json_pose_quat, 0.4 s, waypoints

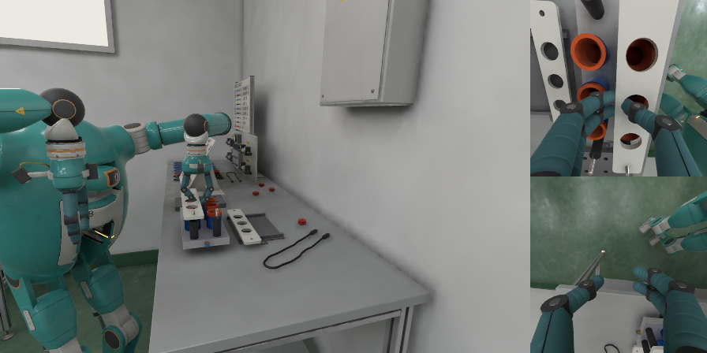R 389 -208 156, -2 1 -100, -81 59 2, 40, tips 0 -29 146, 12 28 147, -12 28 147. L 395 164 116, -1 1 -100, -73 -68 0, 4, tips 0 11 145, 12 -10 146, -12 -10 147. Base. Camera 943 -524 390, -40 89 -22, 91 42 2
{"right": {"position": [0.389, -0.208, 0.156], "rotation": [0.007, 0.452, -0.892, -0.010], "gripper": 0.040, "thumb": [0.000, -0.029, 0.146], "index": [0.012, 0.028, 0.147], "middle": [-0.012, 0.028, 0.147]}, "left": {"position": [0.395, 0.164, 0.116], "rotation": [0.001, -0.916, 0.401, 0.006], "gripper": 0.004, "thumb": [0.000, 0.011, 0.145], "index": [0.012, -0.010, 0.146], "middle": [-0.012, -0.010, 0.147]}, "base": [0.000, 0.000, 0.000]}

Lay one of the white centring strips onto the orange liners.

{"left": {"position": [0.394, 0.164, 0.106], "gripper": 0.000, "thumb": [0.000, 0.009, 0.144], "index": [0.012, -0.009, 0.146], "middle": [-0.012, -0.009, 0.146]}}
